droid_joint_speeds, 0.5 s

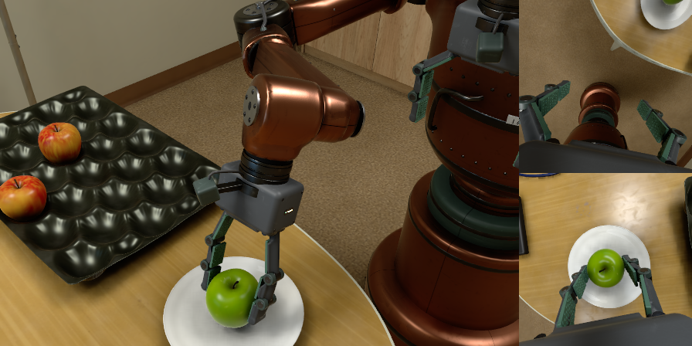R joints 87 36 -60 83 63 -87 57, 815 -67 59, 34 3 -94, 9 -100 0, 74. L joints 99 48 -49 100 -80 113 -103, 506 68 228, 0 0 -100, 0 -100 0, 138. Torso joints 207. Camera 1098 265 618, -55 -55 -63, -71 71 0

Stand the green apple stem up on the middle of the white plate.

[-0.01, 0.00, -0.01, -0.01, -0.01, 0.01, 0.00, 0.25, 0.00, 0.00, 0.00, 0.00, 0.00, 0.00, 0.00, 0.00, 0.000]
